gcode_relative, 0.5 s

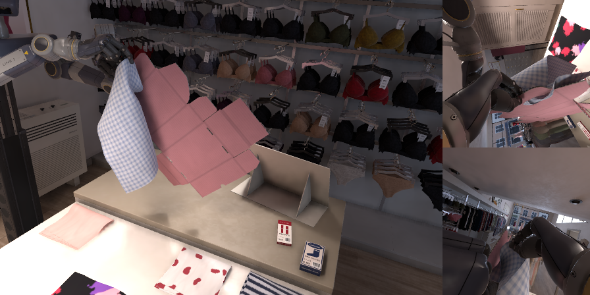R 741 -25 641, 64 53 -56, 64 3 77, 0, tips 11 45 123, 21 41 122, 6 57 130, -10 43 56, -22 42 51. L 673 18 567, 81 6 -58, -11 99 -5, 0, tips 14 -39 125, 26 -49 125, 5 -53 124, -10 -43 56, -22 -42 51. Base. Camera 1460 -783 820, -40 82 -41, 88 46 7

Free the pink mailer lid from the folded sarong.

T1 G91 G1 X0.6 Y-11.0 Z-11.8 A0.0 B2.2 C0.0 S0.0
T2 G91 G1 X0.0 Y0.4 Z0.0
